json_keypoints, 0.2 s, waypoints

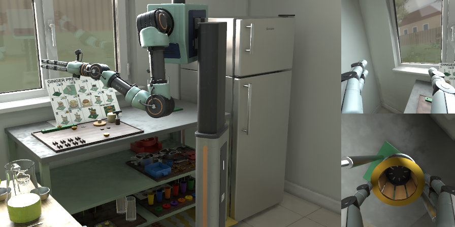R 465 -665 145, 0 1 -100, 18 -98 -1, 104, tips 0 -62 146, 12 59 147, -12 59 147. L 548 249 419, 100 -2 9, -1 -98 -18, 126, tips 0 75 145, 12 -74 147, -12 -74 147. Base. Camera -609 1650 650, 38 -89 -26, -92 -39 -1
{"right": {"points": [464.9, -665.9, 264.7, 453.6, -604.4, 145.1, 476.1, -726.1, 144.4], "thumb": [0.0, -61.7, 146.0], "index": [11.5, 59.1, 146.9], "middle": [-11.5, 59.2, 146.6]}, "left": {"points": [428.8, 251.9, 408.6, 547.7, 177.0, 405.8, 549.0, 320.8, 431.7], "thumb": [0.0, 75.1, 145.4], "index": [11.5, -74.1, 146.5], "middle": [-11.5, -74.1, 146.5]}, "base": [0.0, 0.0, 0.000]}

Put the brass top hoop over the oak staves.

{"right": {"points": [465.7, -665.9, 262.2, 455.8, -611.8, 142.5, 475.5, -718.7, 142.0], "thumb": [0.0, -44.7, 147.1], "index": [11.5, 46.3, 147.9], "middle": [-11.5, 45.5, 147.6]}, "left": {"points": [428.7, 252.2, 408.4, 547.6, 177.4, 405.7, 548.9, 321.2, 431.6]}}
